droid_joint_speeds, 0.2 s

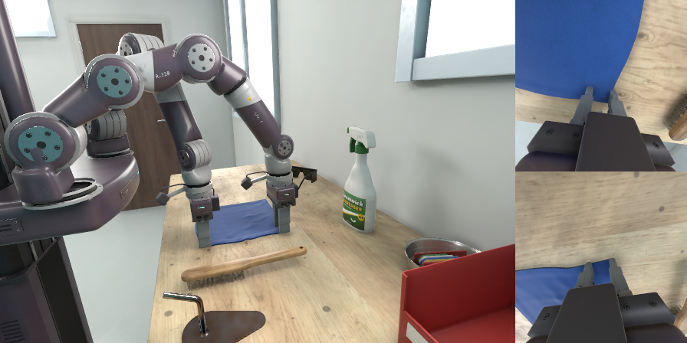R joints -8 53 11 81 0 34 8, 525 -121 915, 1 0 -100, 2 -100 0, 30. L joints -50 40 23 94 1 24 51, 313 -119 915, -1 0 -100, 2 -100 0, 31. Torso joints 786. Camera 303 -768 1274, 23 93 -28, 96 -26 -6

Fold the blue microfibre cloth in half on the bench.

[0.00, -0.01, -0.01, 0.00, 0.00, 0.02, 0.00, 0.67, 0.00, 0.00, 0.00, 0.00, 0.00, 0.01, 0.00, 0.67, -0.002]
